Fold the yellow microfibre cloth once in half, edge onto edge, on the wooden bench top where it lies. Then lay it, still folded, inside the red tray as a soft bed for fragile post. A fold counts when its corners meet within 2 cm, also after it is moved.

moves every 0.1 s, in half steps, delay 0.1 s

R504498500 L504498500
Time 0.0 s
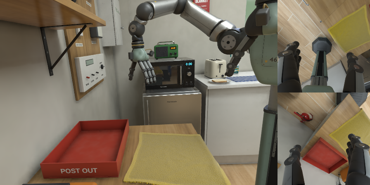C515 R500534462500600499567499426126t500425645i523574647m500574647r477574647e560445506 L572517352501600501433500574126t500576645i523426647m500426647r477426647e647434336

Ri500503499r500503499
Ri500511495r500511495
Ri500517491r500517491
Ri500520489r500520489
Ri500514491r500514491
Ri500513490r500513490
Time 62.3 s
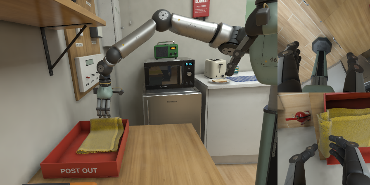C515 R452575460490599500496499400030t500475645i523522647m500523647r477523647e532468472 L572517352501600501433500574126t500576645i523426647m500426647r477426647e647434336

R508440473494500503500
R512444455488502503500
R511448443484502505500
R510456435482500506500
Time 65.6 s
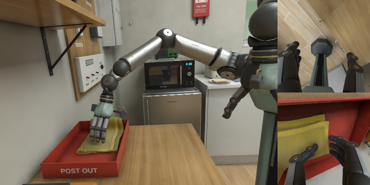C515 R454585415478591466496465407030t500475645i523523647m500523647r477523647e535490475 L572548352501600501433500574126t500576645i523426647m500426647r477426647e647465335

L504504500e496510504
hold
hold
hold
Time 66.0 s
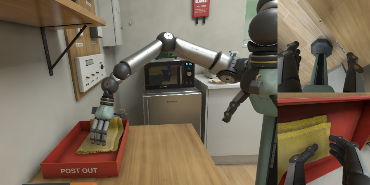C515 R454587415478591466496465407030t500475645i523523647m500523647r477523647e536493475 L572550352501600501433500574126t500576645i523426647m500426647r477426647e648467336

hold
R502504500t500504500i500496500m500496500r500497500
R502510500t500507500i500492500m500492500r500493500
R502512500498500500500t500510500i500489500m500489500r500490500
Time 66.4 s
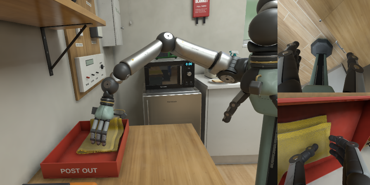C515 R454588415478591466496465407029t500476645i523522647m500523647r477523647e536493475 L572550352501600501433500574126t500576645i523426647m500426647r477426647e647467336

R502510498t500505500i500494500m500494500r500495500
R502506500t500505500i500494500m500494500r500495500
Rt500503499i500497499m500497499r500498499
Rt500512495i500493497m500493497r500494497
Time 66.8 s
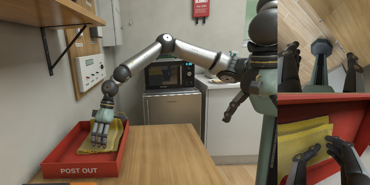C515 R454590415478591466496464407013t500483645i523513647m500514647r477515647e535495475 L572550352501600501433500574126t500576645i523426647m500426647r477426647e647467336

Rt500503500i500499500m500498500r500497500
Rt500505498i500497499m500497499r500498499
R504498500t500509496i500494498m500495498r500495499
Rt500498502i500501501m500501501r500500501
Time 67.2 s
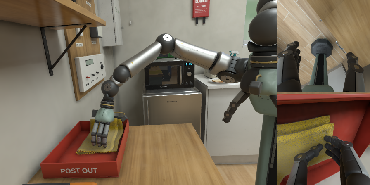C515 R454590415478591466496464407003t500489643i523510646m500510646r477511646e535495475 L572550352501600501433500574126t500576645i523426647m500426647r477426647e647467336

R504500500t500502500i500499500m500499500r500499500
Rt500495503i500505502m500503502r500502502
R502500500
R502500500
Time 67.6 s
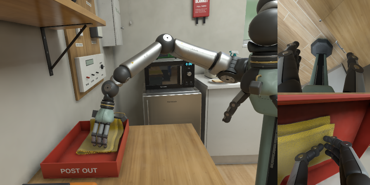C515 R454591415478591466496464407000t500491643i523508646m500509646r477510646e535495475 L572550352501600501433500574126t500576645i523426647m500426647r477426647e647467336

Rm500501500
Rt500498501
R504500502
Rt500498501
Rt500498501
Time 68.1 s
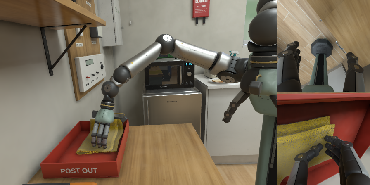C515 R454591415478591466496464407004t500489645i523511647m500511647r477511647e535495475 L572550352501600501433500574126t500576645i523426647m500426647r477426647e647467336

Rt500497501
hold
R502498500
hold
hold
Rt500497501
R504500500
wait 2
R502498498
R503500486
R501500472
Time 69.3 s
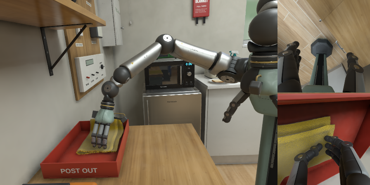C515 R454591414478591466496464407005t500487645i523511647m500511647r477511647e535496475 L572550352501600501433500574126t500576645i523426647m500426647r477426647e647467336

R501500466
R501500464
R501500464
R501500466
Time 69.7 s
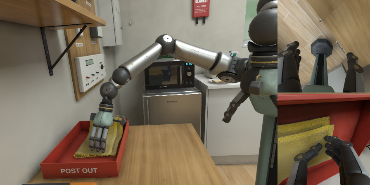C515 R453591407478591466496464407006t500487645i523511647m500511647r477511647e534496470 L572550352501600501433500574126t500576645i523426647m500426647r477426647e647467336

R503500464
R503500464t500498500
R501500464
R501500464t500499500
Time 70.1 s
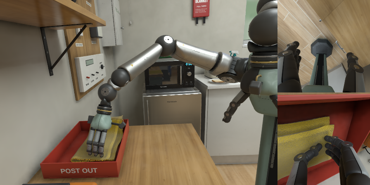C515 R453591400478591466496464407006t500486645i523511647m500511647r477511647e533497464 L572550352501600501433500574126t500576645i523426647m500426647r477426647e647467336

R501500464
R503500466
R503498466
R501500466t500500501
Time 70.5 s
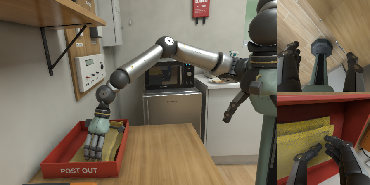C515 R453591392478591466496464407006t500486645i523511647m500511647r477511647e532499458 L572550352501600501433500574126t500576645i523426647m500426647r477426647e647467336

R501500466
R501498472
R503500484
R504500496
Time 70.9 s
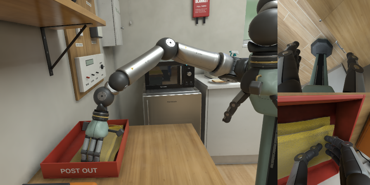C515 R452591386478591466496464407005t500487645i523511647m500511647r477511647e532501452 L572550352501600501433500574126t500576645i523426647m500426647r477426647e647467336

hold
hold
R506498499
R512498499
R518498498
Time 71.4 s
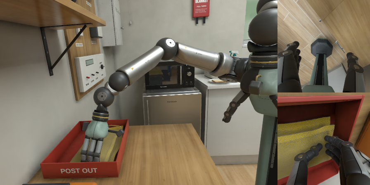C515 R452591386478591466496464407005t500488645i523511647m500511647r477511647e532501452 L572550352501600501433500574126t500576645i523426647m500426647r477426647e647467336

R522498500
R522498500
R522498500
R522498500
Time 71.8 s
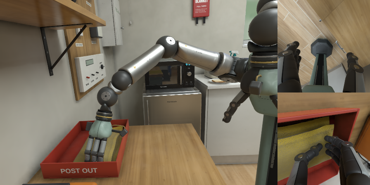C515 R456591385478591466496464407005t500488645i523511647m500511647r477511647e533498454 L572550352501600501433500574126t500576645i523426647m500426647r477426647e647467336

R522498500
R520498502
R520498504
R521498506
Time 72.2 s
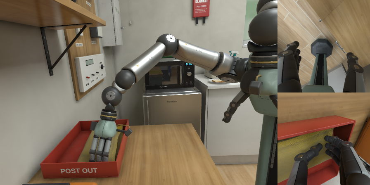C515 R460591385478591466496464407005t500488645i523511647m500511647r477511647e534496456 L572550352501600501433500574126t500576645i523426647m500426647r477426647e647467336

R519498508t500498500
R517498507
R512498503
hold
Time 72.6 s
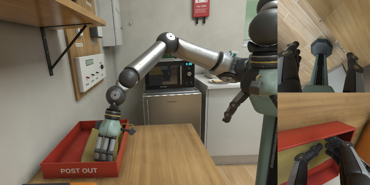C515 R464591387478591466496464407005t500488645i523511647m500511647r477511647e534494459 L572550352501600501433500574126t500576645i523426647m500426647r477426647e647467336

hold
R502494500
R502474500t500494501i500504500m500504500r500504500e498502502
R500450500t500490501i500507500m500508500r500507500e503494506
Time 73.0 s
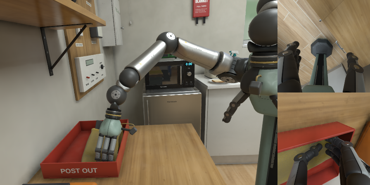C515 R464590387478591466496464407006t500487645i523511647m500511647r477511647e534494460 L572550352501600501433500574126t500576645i523426647m500426647r477426647e647467336

R500438500502496502500t500489500i500510500m500511500r500511500e508484499
R500438498502488502500t500489500i500512500m500512500r500512500
R502456496505478506500t500490500i500512500m500511500r500512500
R504476498509472507500t500493500i500508500e501498488
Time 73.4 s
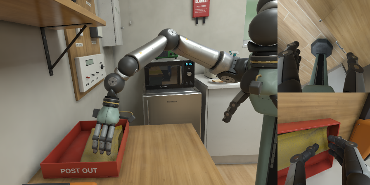C515 R464578387479591465502465406028t500476645i523522647m500522647r477522647e536491461 L572550352501600501433500574126t500576645i523426647m500426647r477426647e647467336

R504482498509468509500e499502488
R506484497509466507500e501500488
R508482497509466509500e501500486
R508482497509468509500e501500486
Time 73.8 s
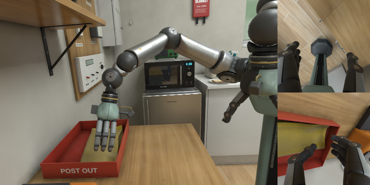C515 R464575386481592466528472408039t500471645i523528647m500528647r477528647e537489460 L572550352501600501433500574126t500576645i523426647m500426647r477426647e647467336

R506482497509468507500e501500484
R506482495509466507500e501502484
R506486495509466509500
R506486497507468509500
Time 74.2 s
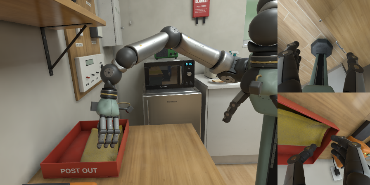C515 R465572385484593468552480417039t500470645i523528647m500528647r477528647e537488458 L572550352501600501433500574126t500576645i523426647m500426647r477426647e647467336

R506484497507468507500e499502486
R506486497509468507500e495512486
R506490497507466507500e493514487
R506492497507466507500e495514486
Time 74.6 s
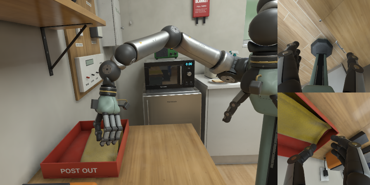C515 R466569385485594469572489432039t500470645i523528647m500528647r477528647e538488456 L572550352501600501433500574126t500576645i523426647m500426647r477426647e647467336

R506490497507466507500e495514484
R508492495507466507500e493516485
R506494495507466507500e492518483
R506494497507466505500e492520479
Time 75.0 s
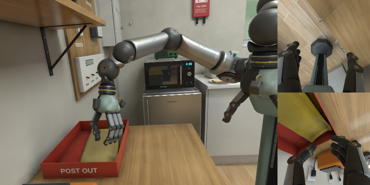C515 R466568384488595470588496452039t500470645i523528647m500528647r477528647e537490455 L572550352501600501433500574126t500576645i523426647m500426647r477426647e647467336

R506494497507466505500e490526479
R504494496505466508500e488532477
R504496498505470508500e486538475
R504496498505472508500e483548467
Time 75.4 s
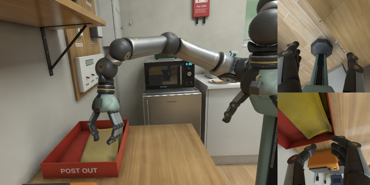C515 R466567383490595471597502476039t500470645i523528647m500528647r477528647e535495452 L572550352501600501433500574126t500576645i523426647m500426647r477426647e647467336

R508496499505474506500e485550465
R510500503504476504500e491536471
R510498501502484504500e496516480
R508496499502494502500
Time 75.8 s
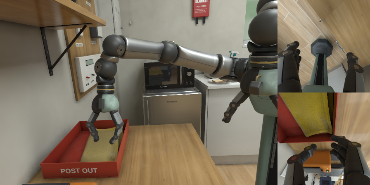C515 R467567383492596472600507494039t500470645i523528647m500528647r477528647e532504448 L572550352501600501433500574126t500576645i523426647m500426647r477426647e647467336

hold
hold
hold
hold
Rt500499500i500502500m500501500r500501500
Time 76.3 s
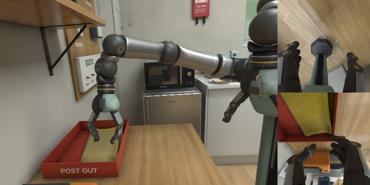C515 R467567383492596473600507495039t500470645i523528647m500528647r477528647e532504447 L572550352501600501433500574126t500576645i523426647m500426647r477426647e647467336

Rt500491502i500513502m500509502r500515502
Rt500475504i500535502m500525504r500535502
R504498500t500464502i500561491m500538501r500560490
Rt500461498i500555486m500538498r500554486
Rt500471496i500537485m500525496r500537485
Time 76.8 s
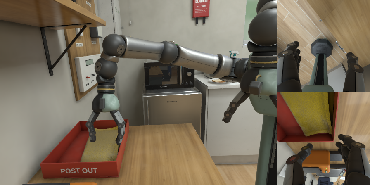C515 R467567383492596473600507495078t500452649i523559650m500549651r477560649e532504447 L572550352501600501433500574126t500576645i523426647m500426647r477426647e647467336

Rr500517489
Ri500511491r500509493
Rt500498498r500504496
R504498502500496502500t500502499i500506495m500498499r500507494
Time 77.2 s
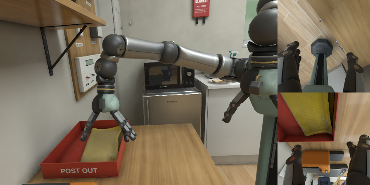C515 R467567383492596473600507495126t500425646i523597634m500573647r477596635e532504447 L572550352501600501433500574126t500576645i523426647m500426647r477426647e647467336

R502498502503486506500t500506500m500495500
R502498504503478510500t500508500m500492500
R502498504505472512500t500510500m500490500
R498498504507468511500t500510500m500489500
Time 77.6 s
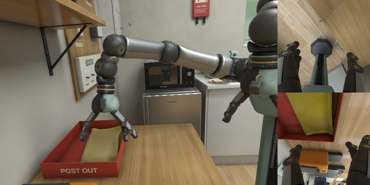C515 R467567383491596473599511505121t500430646i523601631m500568647r477603629e532504448 L572550352501600501433500574126t500576645i523426647m500426647r477426647e647467336

R500498502505466512500t500508499m500489499
R500498504505468514500t500507499m500489499
R501498506505468514500t500506499m500489500e503486508
R501498506505466514500t500506499m500489500
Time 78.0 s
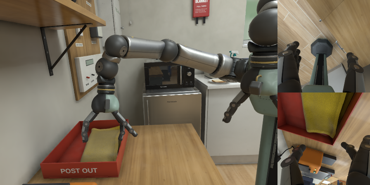C515 R466567384488596475594519530097t500440645i523602630m500555646r477603629e532502449 L572550352501600501433500574126t500576645i523426647m500426647r477426647e647467336

R502500504505466514500t500507500m500489501e505484508
R502500504505468514500t500508500m500488500
R500498504507468513500t500509500m500488500
R501498506505468514500t500509500m500488500
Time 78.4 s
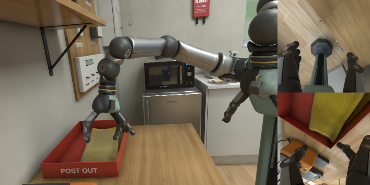C515 R465567385484596476580527553078t500447645i523602630m500542647r477603629e533498453 L572550352501600501433500574126t500576645i523426647m500426647r477426647e647467336

R501500506505468514500t500509500m500488500
R501500506505468514500t500509500m500488500
R500502504505466514500t500509500m500488500
R500502504505468512500t500510500m500495500
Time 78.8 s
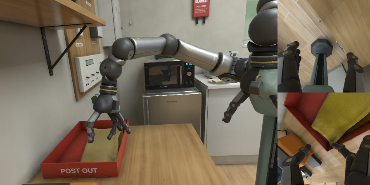C515 R464568386480595476562531572054t500456645i523602630m500528647r477603629e534496456 L572550352501600501433500574126t500576645i523426647m500426647r477426647e647467336

R500502504507468511500t500511500m500495500
R500504504509468513500t500512500
R500504504509468513500t500512500
R501504506511468513500
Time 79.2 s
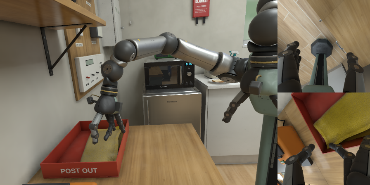C515 R463569387478594475539532587036t500467645i523602630m500521647r477603629e534495458 L572550352501600501433500574126t500576645i523426647m500426647r477426647e647467336

R501504506511468513500t500509498i500499501m500485495r500498502e498504496
R500506504511470511500t500501500i500501499m500499500r500499500
R498508504511470511500t500503500m500502500
R500506504509468513500t500502501i500501499m500507502r500501499
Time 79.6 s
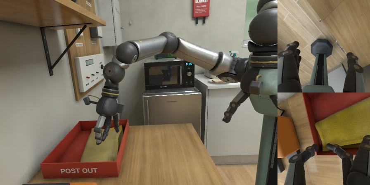C515 R463571388474594477514527595019t500476644i523602630m500513645r477602630e534494459 L572550352501600501433500574126t500576645i523426647m500426647r477426647e647467336

R500506504509468513500r500504496
R501506506511468513500t500502500r500504496e498504500
R500508504511468513500r500504496
R500508504511468511500i500502498r500503498
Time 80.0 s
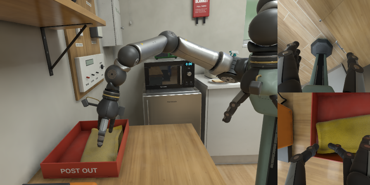C515 R462573389471593478487519597023t500478645i523601631m500519646r477600631e535493460 L572550352501600501433500574126t500576645i523426647m500426647r477426647e647467336

R500506502509470511500
R502508502509470513500r500503497
R500508504511468513500r500501499
R500514504511470511500
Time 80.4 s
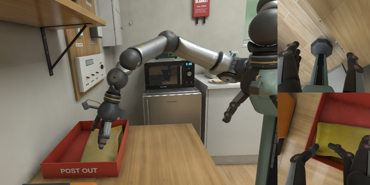C515 R461575390467592478463509592023t500478645i523601631m500519646r477602630e535492461 L572550352501600501433500574126t500576645i523426647m500426647r477426647e647467336

R498526500507478509500
R498540496505484506500
R497546494
R497548494
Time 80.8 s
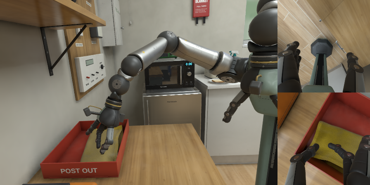C515 R460581390465591477446501584023t500478645i523601631m500520646r477602629e535494461 L572550352501600501433500574126t500576645i523426647m500426647r477426647e647467336

R499538494
R502526496
R504510498
R502500500500500502500
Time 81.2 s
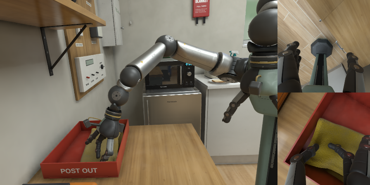C515 R459590388465591477446501584023t500478645i523601631m500520646r477602629e533498458 L572550352501600501433500574126t500576645i523426647m500426647r477426647e647467336

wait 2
R504498500
hold
R504500500
hold
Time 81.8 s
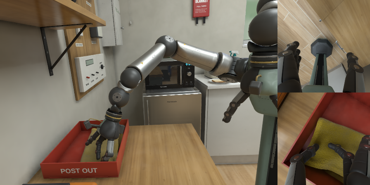C515 R459591388465591477446500584023t500478645i523601631m500520646r477602629e533498458 L572550352501600501433500574126t500576645i523426647m500426647r477426647e647467336

R502500500
R502500500
hold
R504500502
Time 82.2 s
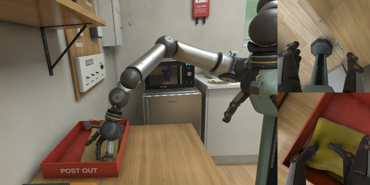C515 R459591388465591477446500584023t500478645i523601631m500520646r477602629e533498458 L572550352501600501433500574126t500576645i523426647m500426647r477426647e647467336

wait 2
R502498500
hold
R504500500
hold
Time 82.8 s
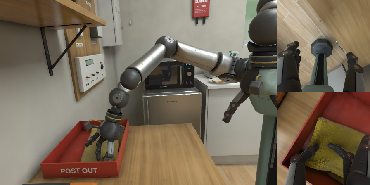C515 R459592388465591477446500584023t500478645i523601631m500520646r477602629e533499458 L572550352501600501433500574126t500576645i523426647m500426647r477426647e647467336

hold
hold
hold
R502500500m500501500
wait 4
R500498500
R492498501
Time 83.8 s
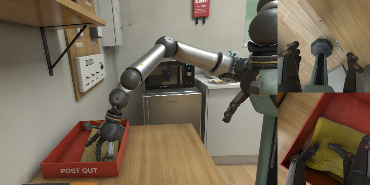C515 R459592388465591477446500584023t500478645i523601631m500520646r477602629e532499458 L572550352501600501433500574126t500576645i523426647m500426647r477426647e647467336

R484500501m500501501
R478500502
R480498502
R480500502
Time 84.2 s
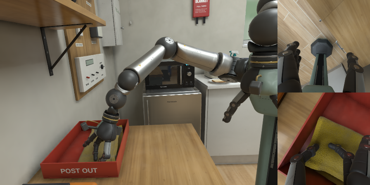C515 R456592388465591477446500584023t500478645i523601631m500520647r477602629e532500456 L572550352501600501433500574126t500576645i523426647m500426647r477426647e647467336

R480500502
R480498502
R480500502
R480500502m500501500
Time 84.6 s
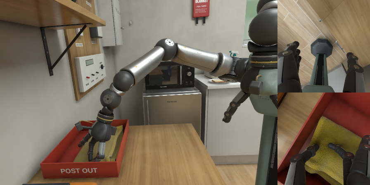C515 R451592389465591477446500584023t500478645i523601631m500520647r477602629e532502453 L572550352501600501433500574126t500576645i523426647m500426647r477426647e647467336

R484498501
R492500501
hold
R502498500
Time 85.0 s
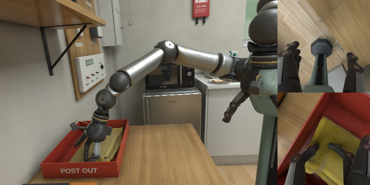C515 R447592389465591477446500584023t500478645i523601631m500520647r477602629e531504451 L572550352501600501433500574126t500576645i523426647m500426647r477426647e647467336

hold
hold
R508482499
R516470499
R530472497
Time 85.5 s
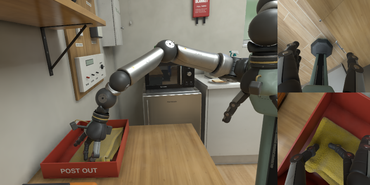C515 R448590389465591477446500584024t500479645i523601631m500520647r477602629e532503451 L572550352501600501433500574126t500576645i523426647m500426647r477426647e647467336

R540482494
R540492494
R536496495m500499500
R522498498
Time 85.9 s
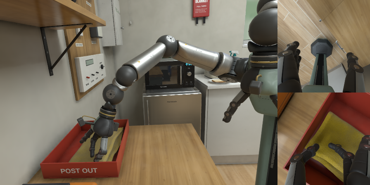C515 R455588388464591477446500584024t500479645i523601631m500520647r477602629e533498455 L572550352501600501433500574126t500576645i523426647m500426647r477426647e647467336

hold
hold
R502496500
R502498500
